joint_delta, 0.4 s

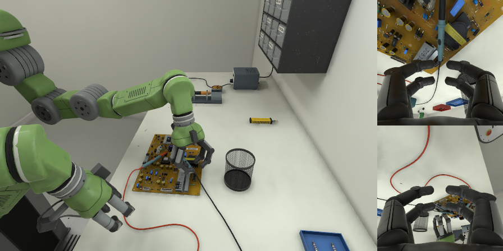R joints 2 -17 90 60 128 161 -25, 511 -138 86, 23 30 -93, -79 61 0, 20, tips 18 -18 130, 18 18 131, -18 18 131, -18 -18 131. L joints -10 29 61 21 151 120 9, 670 44 41, 19 -25 -95, 80 60 0, 20, tips 18 18 130, 18 -18 131, -18 -18 131, -18 18 131. Torso joints 582. Camera 720 -398 504, -12 82 -56, 99 11 -4

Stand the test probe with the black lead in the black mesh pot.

R500500499500500500500501t500500500i500501500m500501500r500499500 L498490475512518469510501t500500500i500500500m500500500r500500500
